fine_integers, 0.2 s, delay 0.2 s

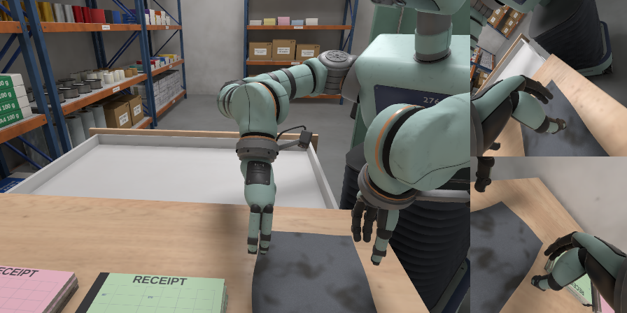R 693 -8 703, 0 0 -100, 74 68 0, 41, tips 13 12 104, 18 66 105, 3 67 105. L 580 108 698, 10 10 -99, 72 68 14, 42, tips 13 -12 105, 18 -66 106, 3 -67 106. Camera 951 239 993, -59 -70 -41, -77 64 0
69269,-763,70328,12640,28759,-9,4148,1285,1243,10432,1757,6624,10500,305,6680,10513,58011,10765,69792,12117,28355,1973,4186,1299,-1214,10485,1772,-6635,10559,345,-6684,10561

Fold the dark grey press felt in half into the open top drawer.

68514,-60,66628,12514,28828,-24,4145,1311,1222,10473,1726,6648,10515,302,6677,10517,58262,10722,66500,12267,28728,466,4203,1305,-1198,10485,1770,-6675,10584,347,-6713,10517
